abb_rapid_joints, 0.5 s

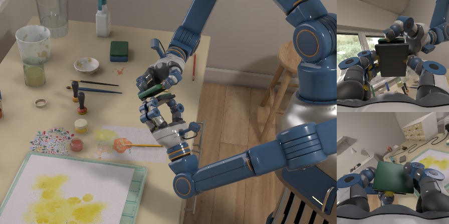R joints 89 39 49 122 -99 -45 139, 463 -336 271, 85 51 -9, 38 -73 -57, 58, tips 0 -42 116, 15 29 115, -15 48 117. L joints -14 103 20 48 93 88 -85, 471 -300 237, -9 -77 63, -94 -14 -31, 49, tips 0 36 115, 15 -36 117, -16 -36 117. Torso joints 179. Camera 1175 610 1142, -49 -61 -63, -80 60 5
T_ROB_R: MoveAbsJ [88.6,39.4,49.5,121.7,-99.5,-44.6,139.5], vmax, fine, tool0;
T_ROB_R: g_MoveTo 57.9;
T_ROB_R: Set_thumb [0.0,-41.9,115.8];
T_ROB_R: Set_index [15.0,28.7,115.4];
T_ROB_R: Set_middle [-14.7,48.4,117.2];
T_ROB_L: MoveAbsJ [-14.0,103.3,19.7,48.4,92.9,88.5,-84.7], vmax, fine, tool0;
T_ROB_L: g_MoveTo 49.2;
T_ROB_L: Set_thumb [0.0,36.0,115.3];
T_ROB_L: Set_index [14.7,-35.8,117.2];
T_ROB_L: Set_middle [-15.5,-36.0,117.2];
Set_torso [179.3];

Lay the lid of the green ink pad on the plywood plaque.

T_ROB_R: MoveAbsJ [89.8,39.3,50.7,121.1,-100.9,-44.3,141.2], vmax, fine, tool0;
T_ROB_R: g_MoveTo 42.8;
T_ROB_R: Set_thumb [0.0,-29.6,113.5];
T_ROB_R: Set_index [15.0,28.6,115.5];
T_ROB_R: Set_middle [-11.8,27.3,113.4];
T_ROB_L: MoveAbsJ [-14.0,103.2,19.8,48.5,92.9,88.5,-84.8], vmax, fine, tool0;
T_ROB_L: g_MoveTo 34.8;
T_ROB_L: Set_thumb [0.0,23.7,111.8];
T_ROB_L: Set_index [14.9,-24.6,114.2];
T_ROB_L: Set_middle [-15.3,-23.4,113.5];
